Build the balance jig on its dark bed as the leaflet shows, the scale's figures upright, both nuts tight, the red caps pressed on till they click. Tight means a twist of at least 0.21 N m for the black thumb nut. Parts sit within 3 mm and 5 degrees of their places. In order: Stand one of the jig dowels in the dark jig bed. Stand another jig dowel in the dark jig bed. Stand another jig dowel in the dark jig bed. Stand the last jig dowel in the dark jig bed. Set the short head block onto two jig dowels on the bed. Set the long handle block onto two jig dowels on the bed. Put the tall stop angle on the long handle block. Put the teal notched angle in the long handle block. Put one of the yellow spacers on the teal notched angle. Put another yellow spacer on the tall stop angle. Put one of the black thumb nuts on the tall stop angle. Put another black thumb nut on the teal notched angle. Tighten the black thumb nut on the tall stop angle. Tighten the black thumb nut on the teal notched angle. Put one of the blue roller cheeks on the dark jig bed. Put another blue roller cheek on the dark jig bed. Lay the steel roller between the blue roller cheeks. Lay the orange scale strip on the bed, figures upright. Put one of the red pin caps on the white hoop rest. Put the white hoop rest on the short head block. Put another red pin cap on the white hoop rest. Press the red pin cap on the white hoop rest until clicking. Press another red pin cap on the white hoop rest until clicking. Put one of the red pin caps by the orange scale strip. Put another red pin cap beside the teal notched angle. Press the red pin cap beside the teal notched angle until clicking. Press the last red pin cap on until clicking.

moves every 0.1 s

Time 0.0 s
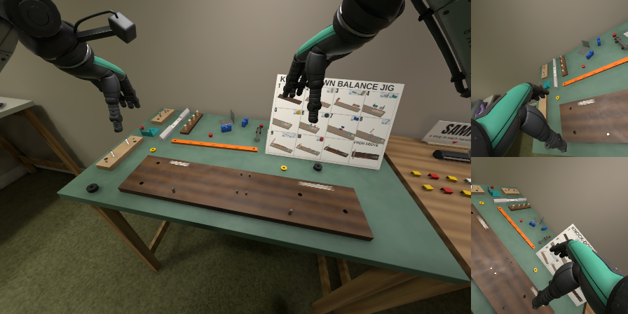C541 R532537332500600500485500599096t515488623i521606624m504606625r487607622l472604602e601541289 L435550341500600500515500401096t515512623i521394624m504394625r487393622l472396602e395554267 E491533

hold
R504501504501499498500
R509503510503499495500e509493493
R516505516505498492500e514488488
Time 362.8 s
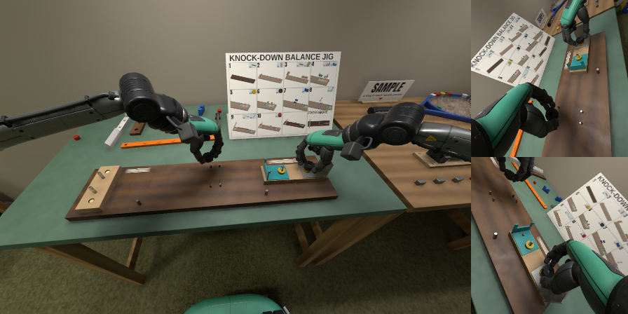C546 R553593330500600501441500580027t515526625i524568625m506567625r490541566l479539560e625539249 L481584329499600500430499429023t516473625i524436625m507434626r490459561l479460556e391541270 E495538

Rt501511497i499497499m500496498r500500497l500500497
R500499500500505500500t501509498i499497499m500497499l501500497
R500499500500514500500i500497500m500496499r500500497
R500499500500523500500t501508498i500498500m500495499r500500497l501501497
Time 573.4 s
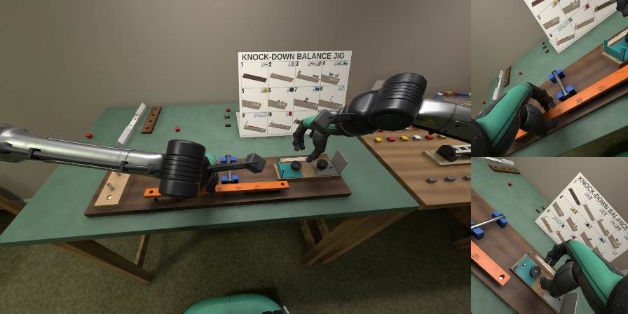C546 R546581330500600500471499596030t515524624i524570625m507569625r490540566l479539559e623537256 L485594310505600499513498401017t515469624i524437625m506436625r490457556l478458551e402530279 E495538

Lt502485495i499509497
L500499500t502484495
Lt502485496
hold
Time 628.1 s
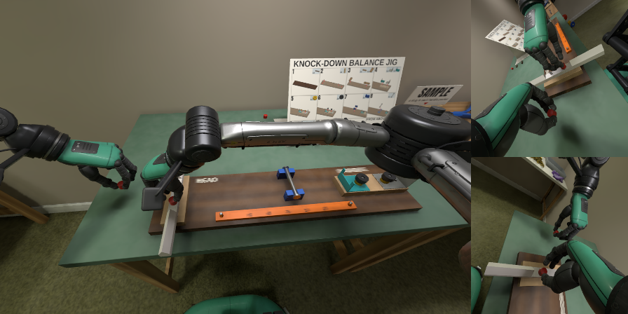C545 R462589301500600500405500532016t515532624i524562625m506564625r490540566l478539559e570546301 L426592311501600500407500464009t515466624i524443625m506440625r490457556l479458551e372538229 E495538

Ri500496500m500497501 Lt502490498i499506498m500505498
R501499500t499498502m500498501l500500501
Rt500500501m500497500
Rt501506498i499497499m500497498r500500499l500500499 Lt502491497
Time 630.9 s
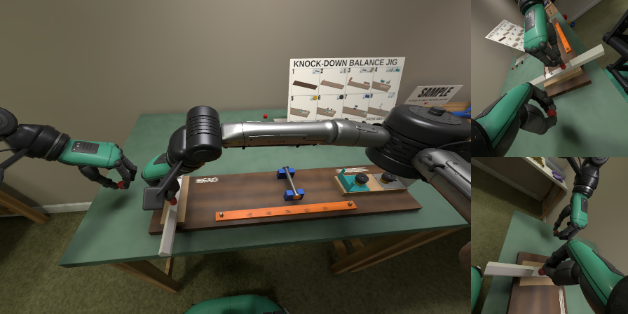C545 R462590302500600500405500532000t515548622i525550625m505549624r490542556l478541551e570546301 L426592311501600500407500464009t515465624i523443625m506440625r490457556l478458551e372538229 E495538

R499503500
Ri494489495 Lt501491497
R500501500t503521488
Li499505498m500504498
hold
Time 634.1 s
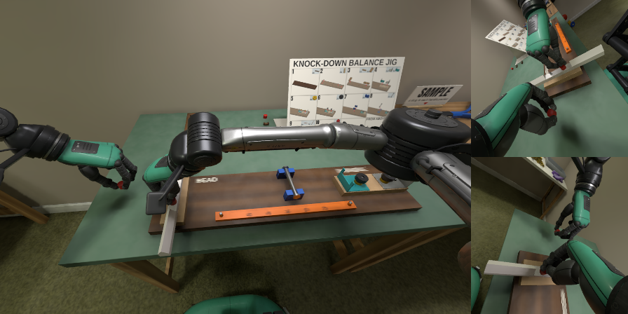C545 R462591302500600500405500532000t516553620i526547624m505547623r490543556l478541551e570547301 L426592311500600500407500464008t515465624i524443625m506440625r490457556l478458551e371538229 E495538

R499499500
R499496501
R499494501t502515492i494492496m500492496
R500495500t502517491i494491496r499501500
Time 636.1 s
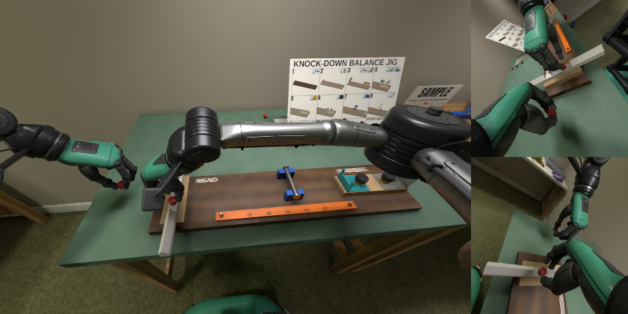C545 R462590302500600500405500532023t515527624i524566625m506564625r490541565l478539559e569546301 L426592311501600500407500464009t515465624i524443625m506440625r490457556l478458551e372538229 E495538

Rr500499501
hold
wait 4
R500501499
R500503499
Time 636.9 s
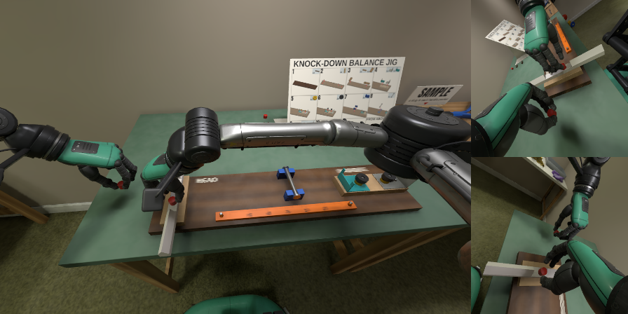C545 R462590302500600500405500532025t515526625i524566625m506567625r490540566l479539559e569546301 L426592311501600500407500464009t515465624i524443625m506440625r490457556l478458551e372538229 E495538

R500505499
R500506499
R500507500
R500507500
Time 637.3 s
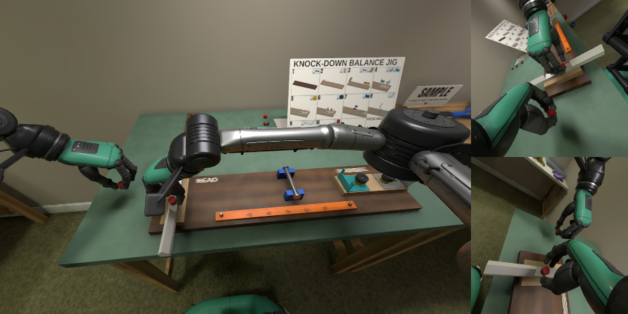C545 R461593302500600500405500532025t515526625i524566625m506567625r490540566l479539559e569547301 L426592311501600500407500464009t515465624i524443625m506440625r490457556l478458551e372538229 E495538

R501506500
R500504499
hold
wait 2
Rt500507500i499496500m500495500
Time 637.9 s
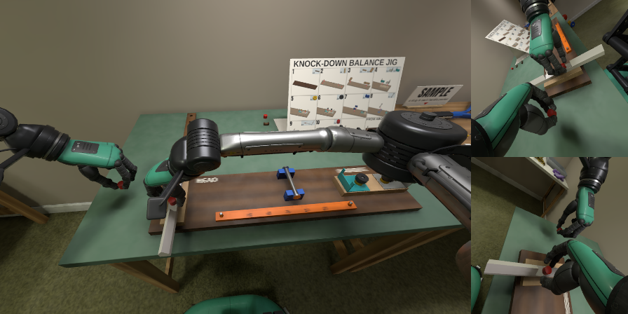C545 R461594301500600500405500532025t515526625i524566625m506567625r490540566l479539559e569548301 L426592311501600500407500464009t515465624i524443625m506440625r490457556l478458551e372538229 E495538

hold
Ri500496500m500495500
Rt500505500i500496500m500495500
Ri500496500m500496500
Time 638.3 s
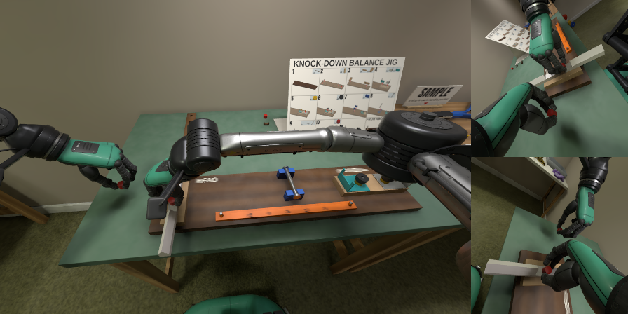C545 R461594301500600500405500532014t515533625i524562625m506561625r490540566l479539559e569548301 L426592311501600500407500464009t515465624i524443625m506440625r490457556l478458551e372538229 E495538

Rt500502499i500501500m500499499
Rt500506498i500500499m500498499r500500499
Rt501510497i499498499m500496498r500500497l501500497
Rt501510497
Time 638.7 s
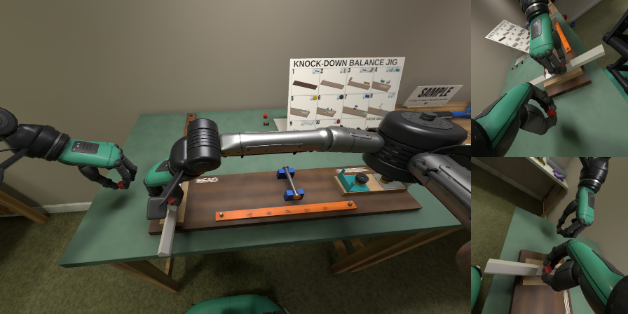C545 R461594301500600500405500532011t516535624i524561625m506561625r490540565l479539559e569548301 L426592311501600500407500464009t515465624i524443625m506440625r490457556l478458551e372538229 E495538

Rt500508498r500500497 Lt500489497i499506498
Rt500507498r500500497l500500498
Rl500500498
Rr500500497l500500498
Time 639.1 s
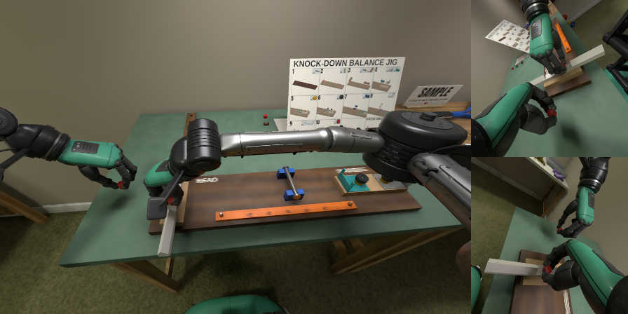C545 R461594301500600500405500532010t515535624i523560625m506561625r490540561l479539555e569548301 L426592311501600500407500464008t514465624i524443625m506440625r490457556l478458551e372538229 E495538

Rr500501497l501501498 Lt502491497i499505498
Lm500504498
Rr500501498l500501498 Lt502492498i499504499m500504499
hold
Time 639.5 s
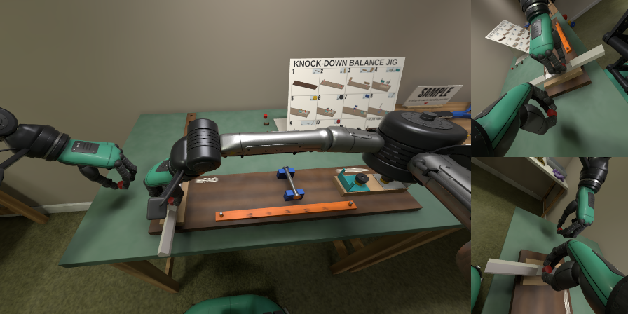C545 R461594301500600500405500532010t515535624i523560625m506561625r490541559l479540553e569548301 L426592311501600500407500464009t515465624i524443625m506440624r490457556l478458551e372538229 E495538

R500499500 Lt501490497i498505499
R500498500r500501499l500501499 Lt501491497
R501497500 Lt501492497i499505498
R501497500 Lt501494498i499504498m500503499
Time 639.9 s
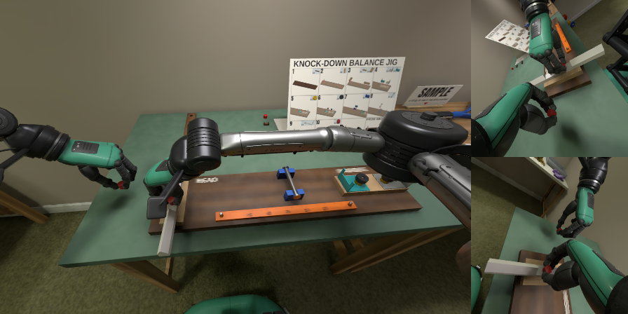C545 R462594301500600500405500532010t515535624i523560625m506561625r490542557l478541552e570548301 L426592311501600500407500464009t515465624i523443626m506440625r490457556l478458551e372538229 E495538

R500497500r500501499 Lt500495499
Lt501493498
Lt501491497i499505498m500504498
Lt501490497
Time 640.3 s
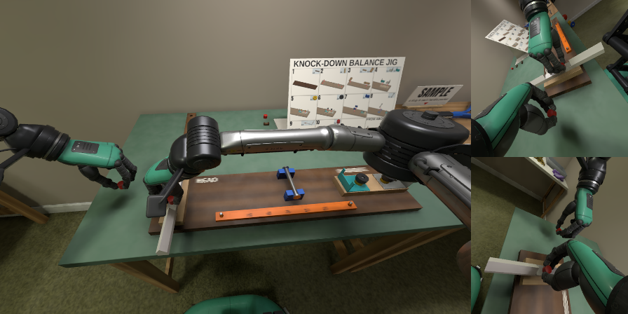C545 R462593302500600500405500532010t515535624i523560625m506561625r490542557l478542551e570548301 L426592311501600500407500464009t515466624i523443625m506440625r490457556l478458551e372538229 E495538

hold
Lt501489497m500505498
Li499506499
Lt502488496i499506498
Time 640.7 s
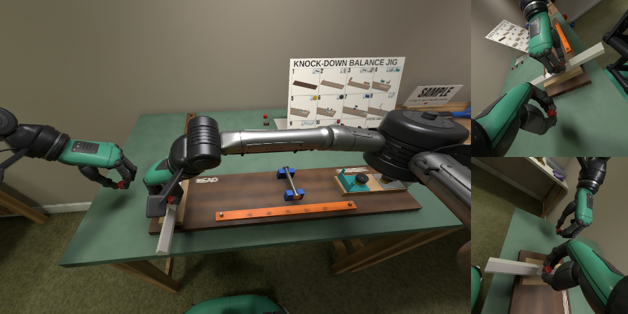C545 R462593302500600500405500532010t515535624i523560625m506561625r490542557l478542551e569548301 L426592311501600500407500464009t515465624i523443625m506440625r490457556l478458551e372538229 E495538

R500500499
R500502499t499506498i500498499 Lt501490497
R500503500
R500502500 Lt501491497i499505498
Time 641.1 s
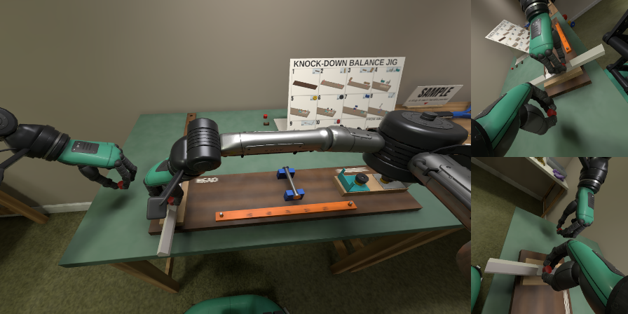C545 R461594301500600500405500532010t515535624i523560624m506561625r490542557l478542551e569548301 L426592311501600500407500464008t515465624i524443625m506440625r490457556l478458551e372538229 E495538

hold
Lm500504498
hold
hold
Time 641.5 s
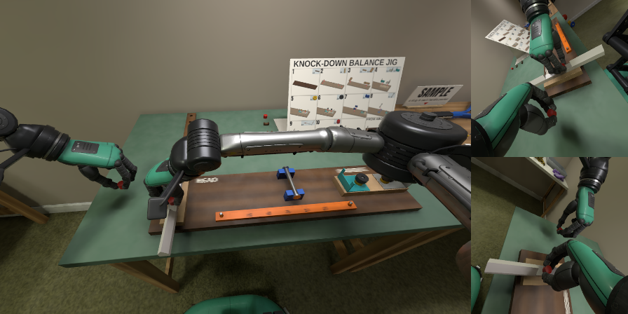C545 R461594302500600500405500532010t515535624i523560624m506560625r490542557l478542551e569548301 L426592311501600500407500464009t515465624i524443625m506440625r490457556l478458551e372538229 E495538

Rt500503499i500499500m500498499 Lt502489497m500505498
Rt501500500i500500501m500499500 Lm500506498
Rt500499500i500501500m500501500 Li499506498
Rt500498500i500502500m500502500
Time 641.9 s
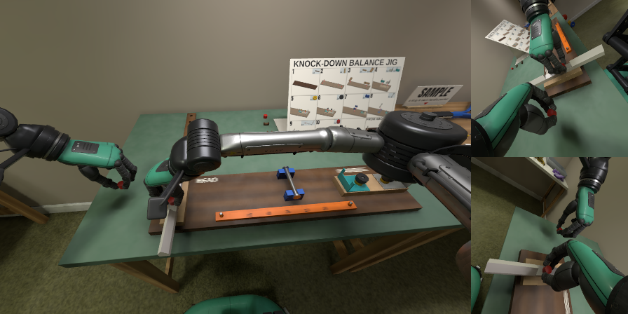C545 R461594302500600500405500532012t515534624i523560625m506561625r490542557l478542551e569548301 L426592311501600500407500464008t515465624i524443625m506440625r490457556l478458551e372538229 E495538

Rt500498500i500503500m500503500
Rt500497500i500503500m500503500
Rt500495500i500504500m500505500r500499502l500499501 Lt501490497i498505499m500505498
Rt500495500m500503500r500497504l501497503 Lt501491497m500504498
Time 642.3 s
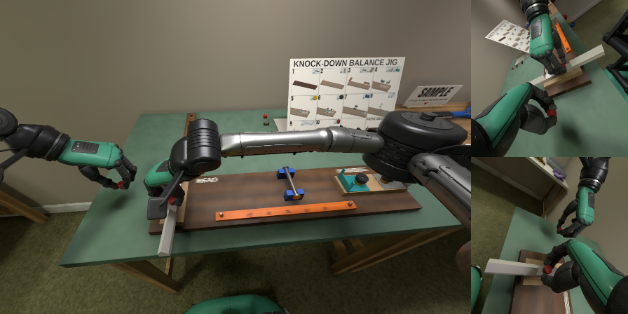C545 R461594301500600500405500532019t515530624i523564625m506565625r490542557l478541552e569548301 L426592311501600500407500464008t515465624i524443625m506440625r490457556l478458551e372538229 E495538

Rr500498506l500498505
Rr500500504 Lt501492497i499504498
Ri500501501r500500503l500500502 Lt501493498
Rr500500502l500500502 Lm500503499
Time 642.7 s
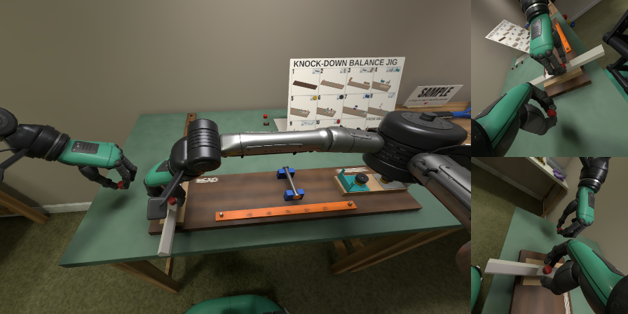C545 R461594301500600500405500532024t515527624i524566625m506567625r490540562l478539556e569548301 L426592311501600500407500464009t515466624i523443625m506440625r490457556l478458551e372538229 E495538

Rr500500502 Lt501490497i499505498m500504498
Rr500500502 Lt502488496i499506498m500505498
Rr500500502l501500502 Lt502487496m500506498
hold
